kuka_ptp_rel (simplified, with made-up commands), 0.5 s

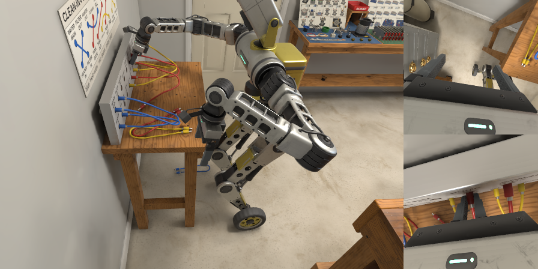R joints 77 54 -67 87 66 -78 34, 589 -337 941, 47 -4 -88, -8 -100 0, 15. L joints 118 91 -94 124 -83 100 -146, 337 380 1012, 20 0 -98, 0 -100 0, 110. Torso joints 355. Base. Camera 442 920 1590, -14 -71 -69, -99 15 4

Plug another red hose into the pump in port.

R: PTP_REL {A1 0.03, A2 0.12, A3 0.00, A4 0.26, A5 -0.16, A6 -0.07, A7 0.33}
R: GRIP(30.5)
